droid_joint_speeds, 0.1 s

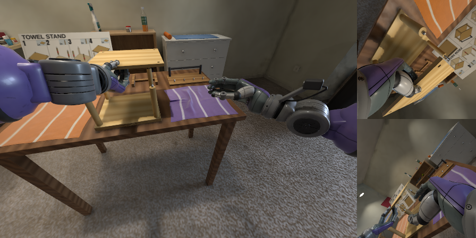R joints 120 88 -94 125 -98 -10 -90, 539 -190 179, 26 97 0, 97 -26 0, 47, tips 15 16 124, 21 77 126, 4 78 126, -13 78 122. L joints 150 41 -111 114 27 -55 -94, 690 88 217, 92 -26 30, -31 -2 95, 5, tips 15 -42 123, 20 -62 124, 4 -62 125, -12 -59 120. Torso joints 213. Base. Head -12 40. Camera 226 -17 352, 75 -16 -64, -21 -98 0

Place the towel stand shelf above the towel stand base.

[0.00, 0.00, 0.00, 0.00, 0.00, 0.00, 0.00, 0.51, 0.000, 0.000, 0.000, 0.000, 0.000, 0.000, 0.000, 0.000, 0.000, 0.000, 0.000, 0.000, -0.05, 0.21, -0.01, 0.28, -0.17, -0.12, 0.10, 1.00, 0.000, 0.000, 0.000, 0.000, 0.000, 0.000, 0.000, 0.000, 0.000, 0.000, 0.000, 0.000, -0.001, 0.000, 0.000, 0.00, 0.00, 0.00]
